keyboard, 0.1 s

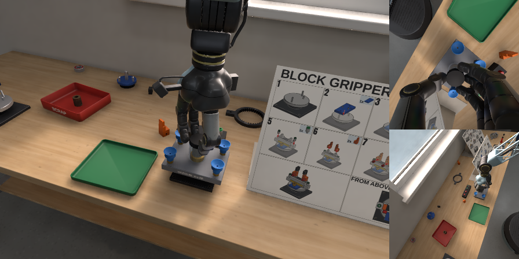R 33 351 423, -1 100 0, -30 0 95, 38, tips 0 -28 176, 30 16 175, 0 33 179, -30 16 175. Camera 473, 4 61 79, 100 -6 0

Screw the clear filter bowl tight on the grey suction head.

> r1 e10 x14
